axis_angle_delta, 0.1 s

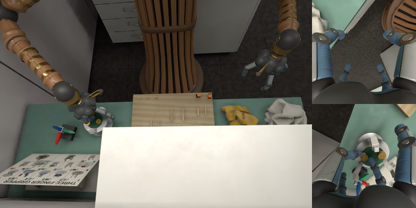R 550 -396 138, 0 0 -100, 97 -24 0, 22, tips 0 -21 178, 116 0 177, 9 21 178, -117 0 177. L 340 499 109, 0 0 -100, -1 -100 0, 150, tips 0 85 179, 85 0 179, 0 -84 179, -84 0 179. Base. Camera 861 50 1125, -33 -10 -94, -1 99 -10

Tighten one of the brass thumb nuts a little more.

right position: 0.4 0.2 1.5; rotation: 0.00 0.01 1.00 8.0; gripper: 2.5; thumb: 0.0 -0.1 -0.1; index: 0.0 0.0 0.0; middle: 0.0 0.2 0.0; ring: 0.0 0.0 0.0
left position: 0.0 0.0 0.0; gripper: 15.0; thumb: 0.0 0.0 0.0; index: 0.0 0.0 0.0; middle: 0.0 0.0 0.0; ring: 0.0 0.0 0.0
base: 0.0 0.0 0.0
